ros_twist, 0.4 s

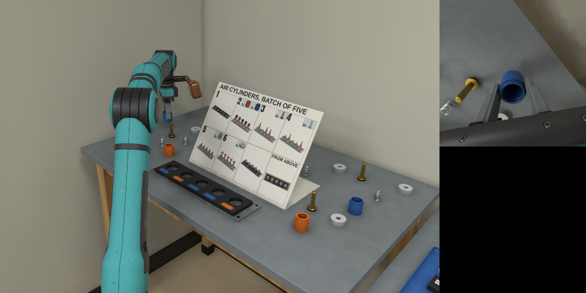R 417 801 65, 1 0 -100, 13 99 0, 38. Base. Camera 12 -708 664, 35 83 -43, 92 -39 1

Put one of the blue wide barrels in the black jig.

twist: {linear: {x: -0.099, y: -0.184, z: 0.077}, angular: {x: -0.03, y: -0.09, z: -0.41}}
gripper: {position: 0.030}
cmd_vel: {linear: {x: 0.000, y: 0.000}, angular: {z: 0.000}}
